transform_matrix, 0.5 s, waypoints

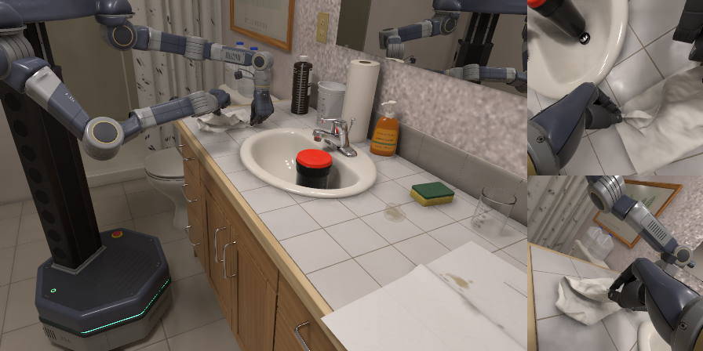R 406 300 880, -6 61 -79, -7 79 61, 0, tips 14 40 125, 16 52 126, 6 44 69, -10 40 62, -21 39 56. L 503 403 817, -45 29 -85, -63 57 53, 0, tips 14 -41 126, 18 -53 126, 7 -45 63, -10 -43 56, -22 -42 51. Camera 967 -859 1324, -27 83 -49, 94 33 3
right matrix: -0.996 -0.074 -0.057 0.406 -0.093 0.788 0.609 0.300 0.000 0.611 -0.791 0.880; gripper: 0.000; thumb: 0.014 0.040 0.125; index: 0.016 0.052 0.126; middle: 0.006 0.044 0.069; ring: -0.010 0.040 0.062; little: -0.021 0.039 0.056
left matrix: -0.633 -0.632 -0.446 0.503 -0.771 0.567 0.290 0.403 0.070 0.528 -0.847 0.817; gripper: 0.000; thumb: 0.014 -0.041 0.126; index: 0.018 -0.053 0.126; middle: 0.007 -0.045 0.063; ring: -0.010 -0.043 0.056; little: -0.022 -0.042 0.051

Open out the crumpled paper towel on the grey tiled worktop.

right matrix: -0.999 -0.040 -0.034 0.403 -0.052 0.819 0.572 0.297 0.005 0.573 -0.820 0.874; thumb: 0.016 0.054 0.120; index: 0.019 0.039 0.121; middle: 0.006 0.044 0.064; ring: -0.009 0.041 0.057; little: -0.021 0.041 0.051
left matrix: -0.634 -0.632 -0.446 0.503 -0.770 0.568 0.291 0.404 0.069 0.528 -0.847 0.816; thumb: 0.016 -0.061 0.119; index: 0.019 -0.034 0.118; little: -0.021 -0.042 0.051
